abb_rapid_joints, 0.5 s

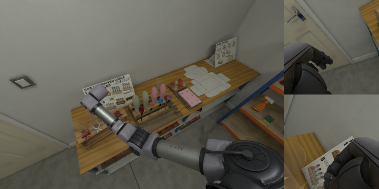R joints 46 -13 61 -11 -72 -3, 705 -150 309, -3 -5 -100, 99 14 -4, 0, tips 15 41 124, 21 53 125, 5 51 125, -12 43 56, -28 40 51. L joints 0 22 116 18 -78 10, 476 359 253, 0 0 -100, -100 0 0, 96, tips 15 12 123, 26 -105 124, 5 -106 125, -16 -106 122, -40 -102 103. Torso joints 597. Base. Head -48 52. Camera 210 -56 944, 41 -46 -79, -74 -67 0
T_ROB_R: MoveAbsJ [45.6,-12.8,60.7,-10.7,-71.9,-2.5], vmax, fine, tool0;
T_ROB_R: g_MoveTo 0.0;
T_ROB_R: Set_thumb [15.2,41.2,123.8];
T_ROB_R: Set_index [20.9,52.9,124.8];
T_ROB_R: Set_middle [5.0,50.7,125.3];
T_ROB_R: Set_ring [-11.8,43.3,55.5];
T_ROB_R: Set_little [-27.7,39.9,51.3];
T_ROB_L: MoveAbsJ [0.3,22.1,115.7,18.0,-77.6,9.6], vmax, fine, tool0;
T_ROB_L: g_MoveTo 96.0;
T_ROB_L: Set_thumb [15.0,12.0,123.1];
T_ROB_L: Set_index [25.9,-105.4,124.4];
T_ROB_L: Set_middle [5.0,-106.2,125.3];
T_ROB_L: Set_ring [-16.1,-106.3,121.7];
T_ROB_L: Set_little [-39.7,-102.0,103.2];
Set_torso [597.5];
Set_base [0.0,0.0,0.0];
Set_head [-48.1,52.0];

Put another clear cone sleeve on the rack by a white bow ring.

T_ROB_R: MoveAbsJ [45.0,-12.7,59.4,-10.6,-70.0,-2.4], vmax, fine, tool0;
T_ROB_R: Set_thumb [15.9,50.0,121.0];
T_ROB_R: Set_index [20.9,47.7,122.9];
T_ROB_R: Set_middle [5.0,47.3,123.8];
T_ROB_R: Set_ring [-11.6,43.4,55.6];
T_ROB_R: Set_little [-27.5,40.0,51.2];
Set_base [0.0,0.1,0.0];
